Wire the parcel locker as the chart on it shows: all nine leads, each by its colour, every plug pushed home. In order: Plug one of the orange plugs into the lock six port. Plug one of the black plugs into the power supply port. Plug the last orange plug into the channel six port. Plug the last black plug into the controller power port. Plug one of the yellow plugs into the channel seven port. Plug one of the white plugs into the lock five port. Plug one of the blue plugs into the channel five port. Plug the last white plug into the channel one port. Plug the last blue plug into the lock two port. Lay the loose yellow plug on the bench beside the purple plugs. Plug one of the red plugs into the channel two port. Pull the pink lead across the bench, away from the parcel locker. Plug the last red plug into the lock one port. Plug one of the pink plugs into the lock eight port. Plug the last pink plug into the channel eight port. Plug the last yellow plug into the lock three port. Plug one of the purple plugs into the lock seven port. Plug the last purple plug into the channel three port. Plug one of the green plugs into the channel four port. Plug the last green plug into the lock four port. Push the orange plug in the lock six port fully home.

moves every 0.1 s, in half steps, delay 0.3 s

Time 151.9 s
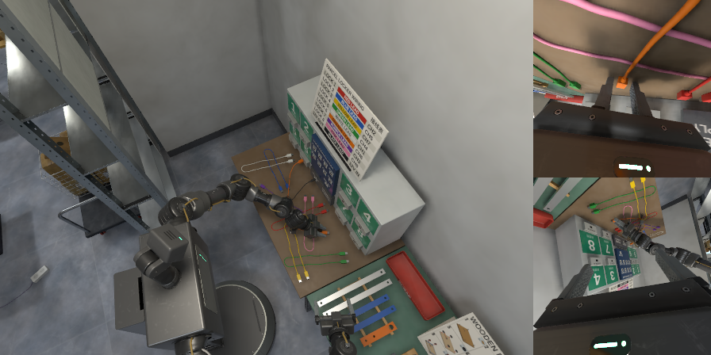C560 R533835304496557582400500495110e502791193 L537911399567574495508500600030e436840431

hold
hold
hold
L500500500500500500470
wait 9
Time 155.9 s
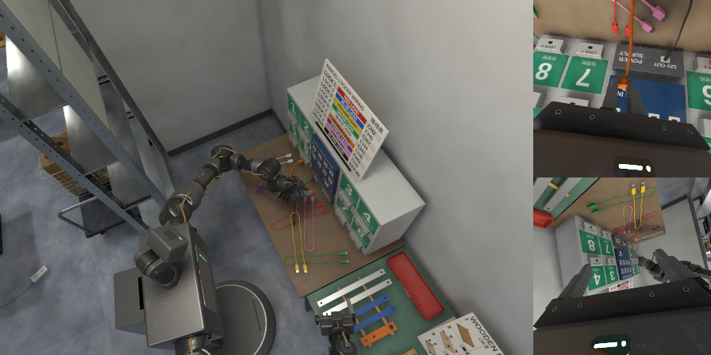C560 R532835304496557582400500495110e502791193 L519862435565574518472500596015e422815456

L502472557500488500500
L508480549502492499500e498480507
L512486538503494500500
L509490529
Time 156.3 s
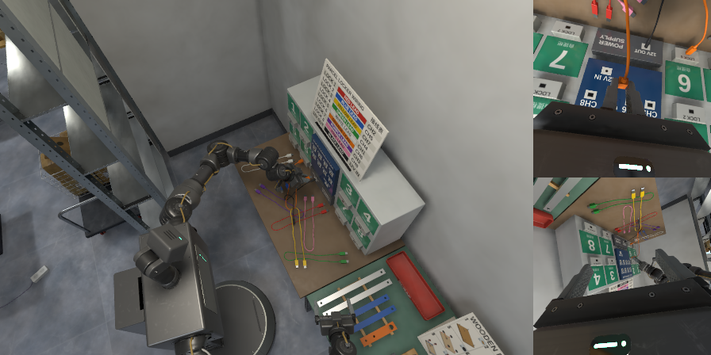C560 R532835304496557582400500495110e502791193 L517854449562574525462500593015e419810459

L507492518502498499500
L505496512
hold
L500498503
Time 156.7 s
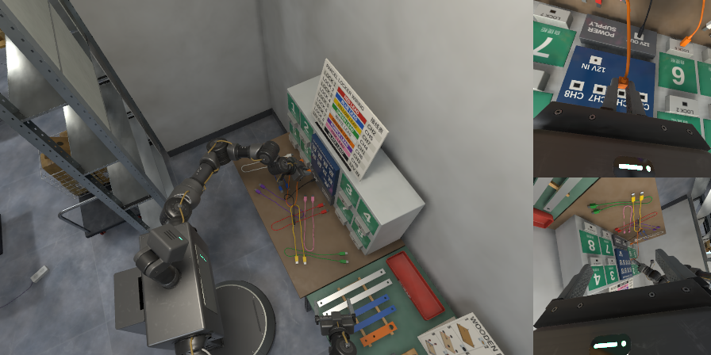C560 R533835304496557582400500495110e502791193 L519852456561574528459499591015e419807460

hold
hold
hold
hold
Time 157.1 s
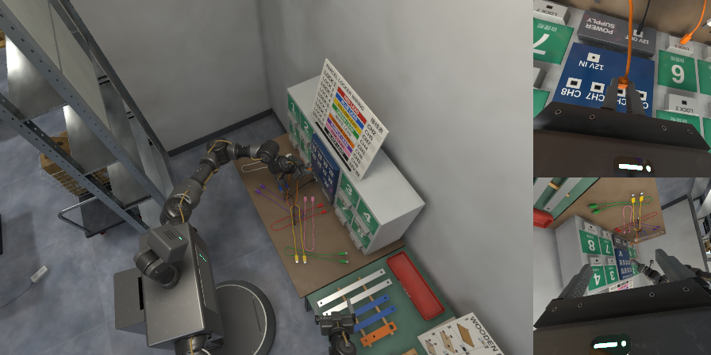C560 R532835304496557582400500495110e502791193 L520851457562573529458499591015e419807460

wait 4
L501500502
L507500505
L512500508500500503500
L516498510
L518498511
L519498513498498501500
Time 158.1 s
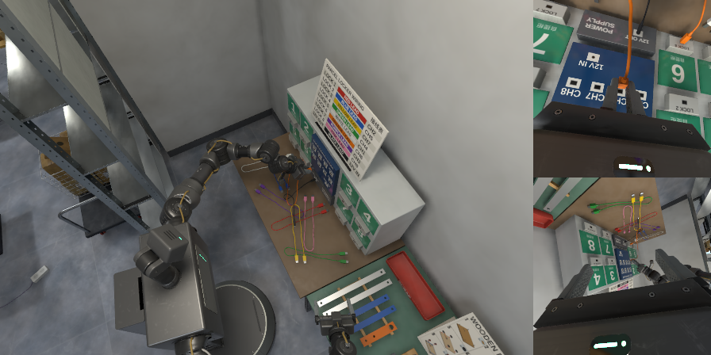C560 R532835304496557582400500495110e502791193 L520851458562573529459499591015e419807460

L516500512
L514500509
L510500505
L507498502
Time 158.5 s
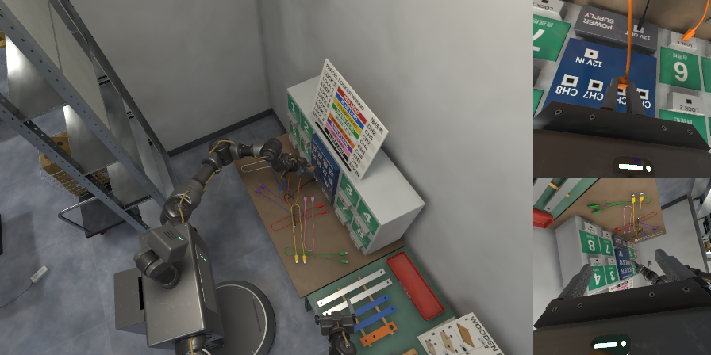C560 R533835304496557582400500495110e502791193 L524851460560575529458499591015e423806459

hold
hold
hold
hold
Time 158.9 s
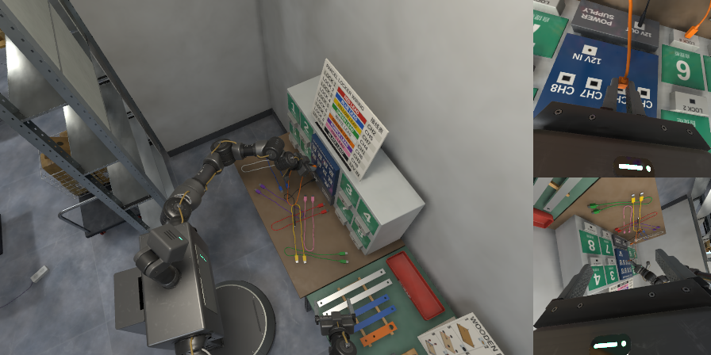C560 R533835304496557582400500495110e502791193 L526851461560575528458499591015e425806458

hold
L500500500
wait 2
L501498502
L501498502503502500500
L503498503
L504500502
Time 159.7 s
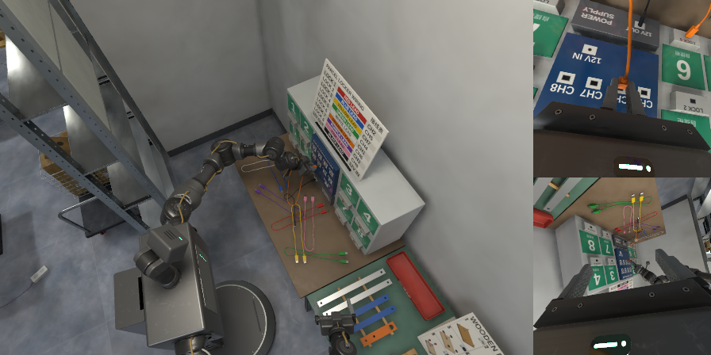C560 R533835304496557582400500495110e502791193 L526851461560575529458499591015e425806458

L505500503
L507500505
L507500505
L505500503
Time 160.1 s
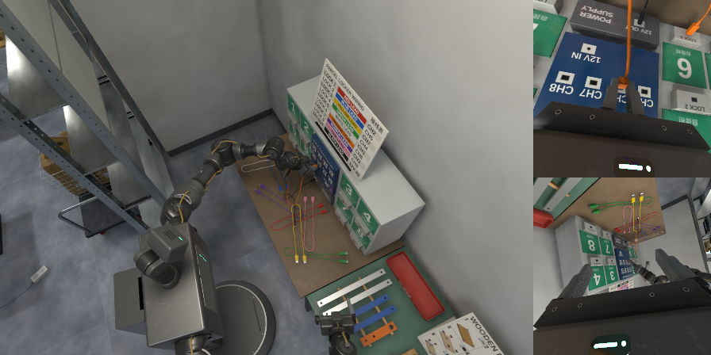C560 R532835304496557582400500495110e502791193 L526851462560574529459498591015e425806458

L507500505
L510500505
L511500506
L511500506
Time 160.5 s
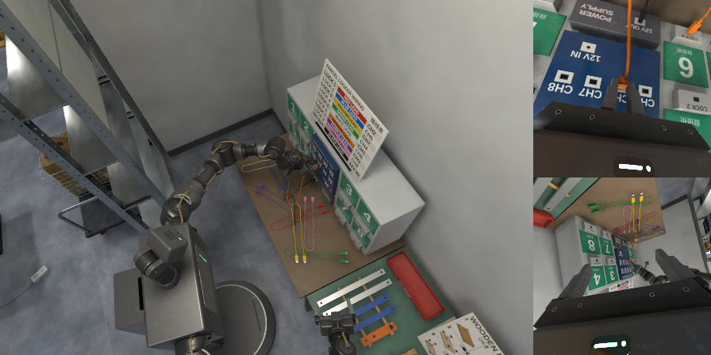C560 R532835303496557582400500495110e502791193 L528851462560575529459498591015e426806458

L511500506
L512500508
L514500507
L515500508
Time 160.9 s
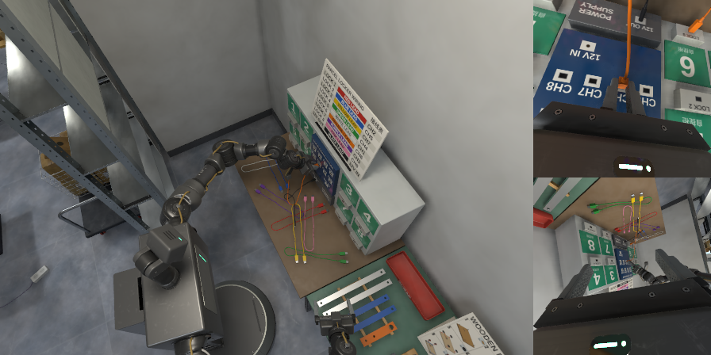C560 R532835303496557582400500495110e502791193 L529851463560575528459498591015e427806457

L516500510500498497500
L515500508
hold
hold
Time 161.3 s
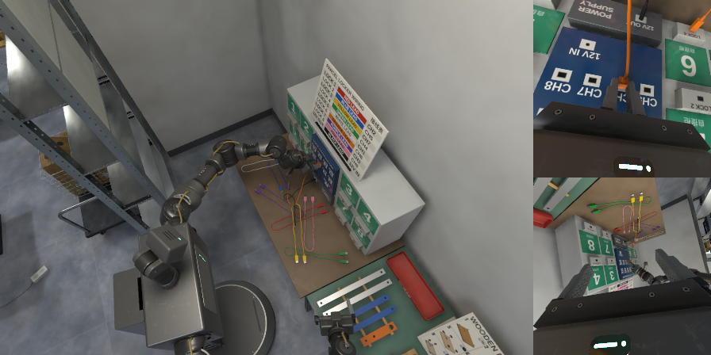C560 R532835304496557582400500495110e502791193 L529851463560575529459498591015e428806457

hold
hold
hold
hold
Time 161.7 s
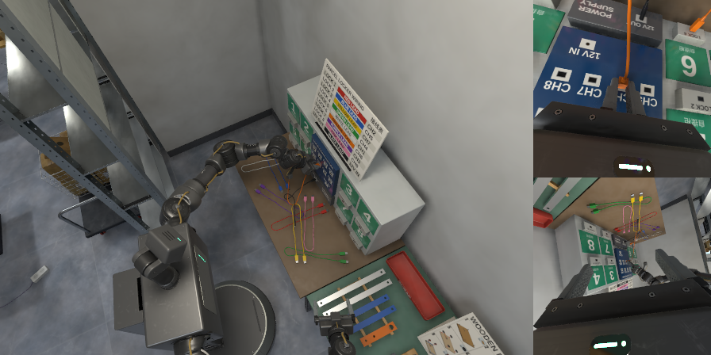C560 R532834303496557582400500495110e502791193 L530851463559575528459498591015e429806456

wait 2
L511500506
L508500503
L504500502
L501500502
L499500498
L495500497
hold
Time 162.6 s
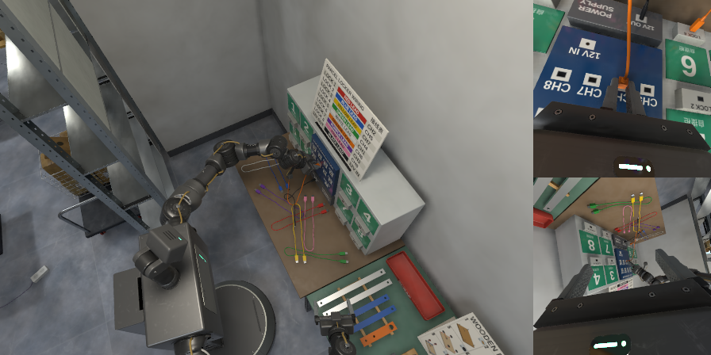C560 R532835304496557582400500495110e502791193 L530851463560575529458498591015e428806457

hold
hold
hold
hold
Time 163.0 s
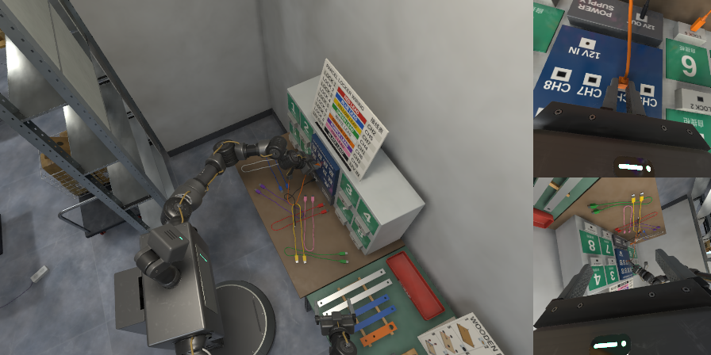C560 R533835304496557582400500495110e502791193 L530851463560574529458498591015e427806457

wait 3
L495498497498500501514
L495498497498500501513
hold
hold
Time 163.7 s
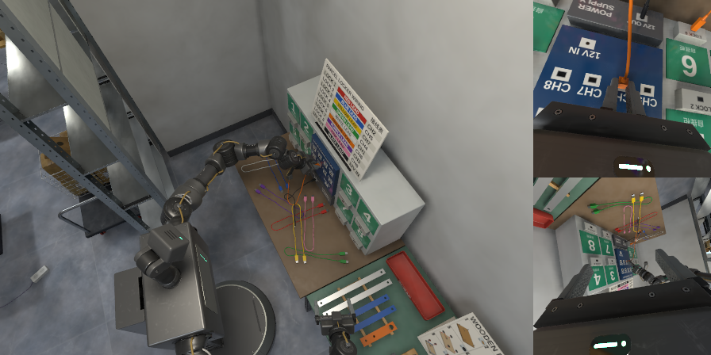C560 R533835304496557582400500495110e502791193 L530851463561574529458499591015e427807457

L500502500
hold
hold
hold
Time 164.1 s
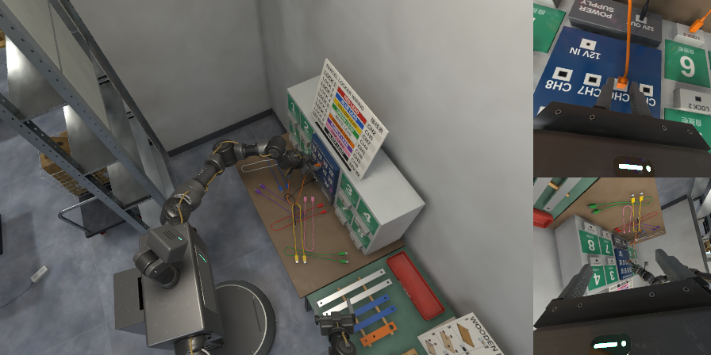C560 R532835304496557582400500495110e502791193 L529851463560574529458499591028e427806457

L495492497
L490486495
L483474493
L475466490501502502500
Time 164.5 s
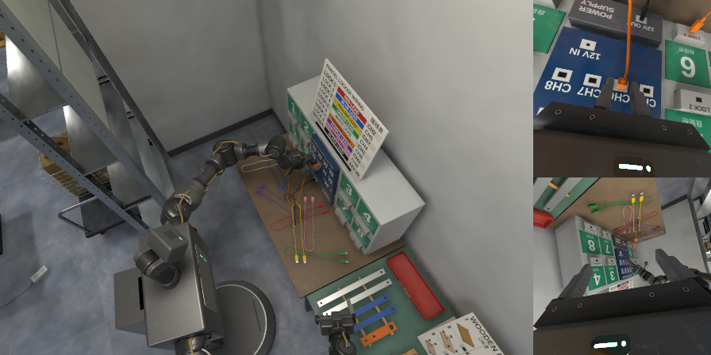C560 R533835304496557582400500495110e502791193 L529851463560575529458499591028e427806457

L469460482501506502500
L463464476501510502497
L465480466500520503507
L467496460498530504505
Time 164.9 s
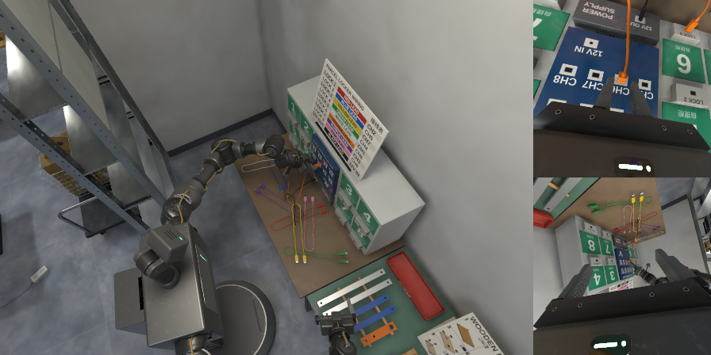C560 R533835304496557582400500495110e502791193 L526847461560575529458499591028e425805458

L469510455498538504500
L468514454500540506506
L466518452500542506500
L466516452498540507500
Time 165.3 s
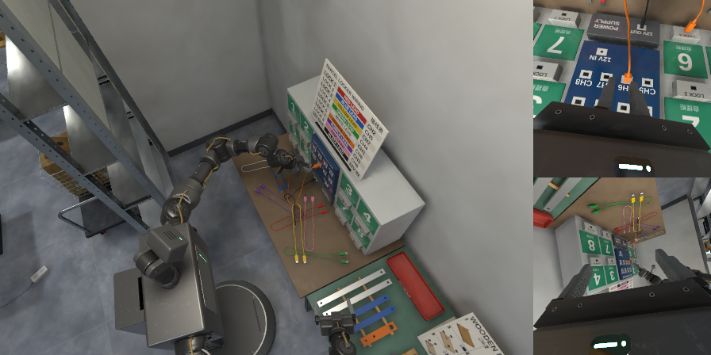C560 R532835304496557582400500495110e502791193 L519843454562576520473498596023e420802461

L469516453498540507500
L469514453498540504495e475492508
L468516451498542504500
L466516452500540506500
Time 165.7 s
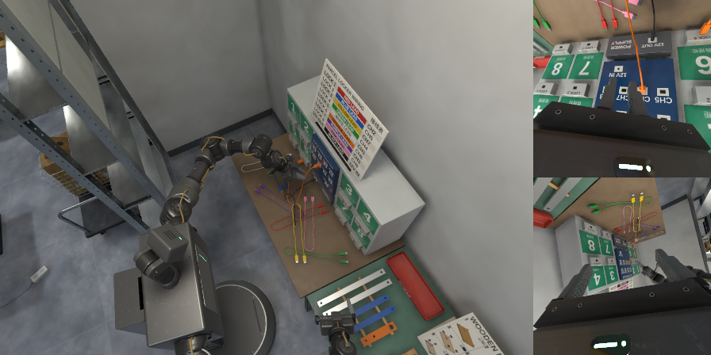C560 R532835304496557582400500495110e502791193 L512846445562578502499497600021e413803463

L468516451500540506500
L468516451500540506496
L470518454500540506500
L475520456500540506500
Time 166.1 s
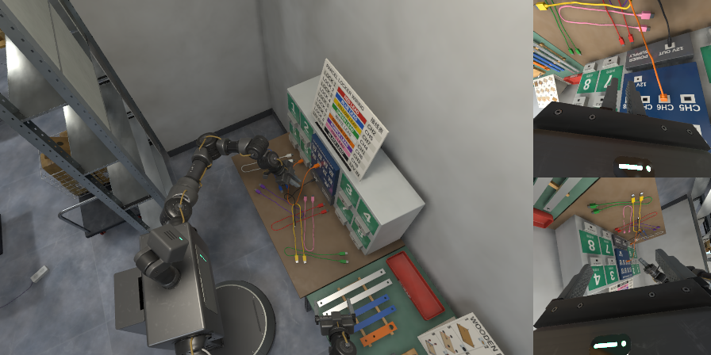C560 R532835304496557582400500495110e502791193 L506849436558580486526498596016e409802464

L486528462502540506500
L494536468504540505500
L501540470507540505500
L500542473507540505497
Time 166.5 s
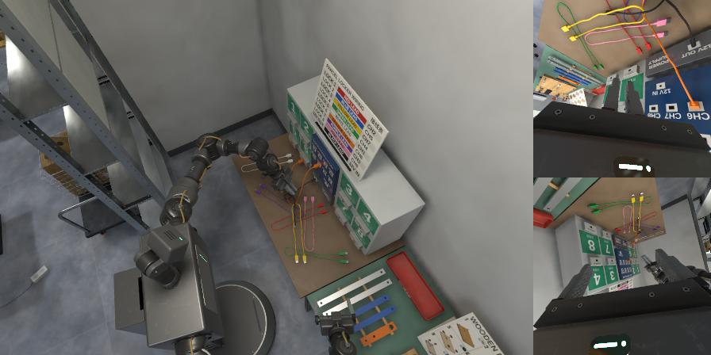C560 R532835304496557582400500495110e502791193 L501853427550582472551499586012e409802464

L500542473507540505500
L498542473507538505504e541502486
L499542472508538503500e542492487
L500540473508540503500
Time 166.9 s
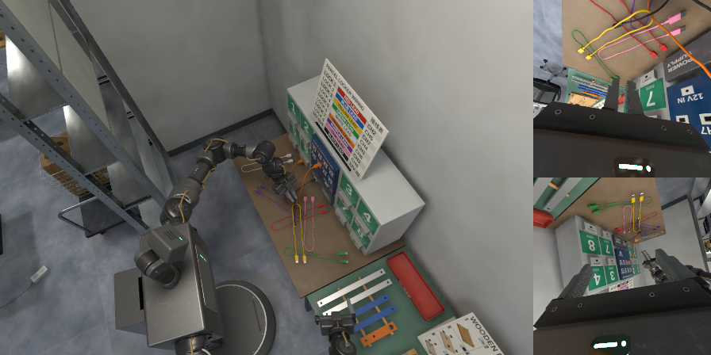C560 R533835304496557582400500495110e502791193 L501860422538585463572498569009e415805462

L500542476507540505500e548496482
L500540476507538505500e549494481
L502540475508538503500e551488479
L500540473508540503494e554488477
